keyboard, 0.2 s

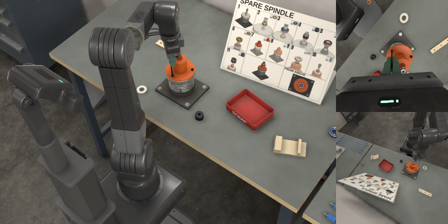R -83 1155 1145, -1 100 0, -20 0 98, 4. Base. Camera 1349, -7 78 62, 100 9 0

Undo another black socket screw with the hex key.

> a1 w2 q25 x4
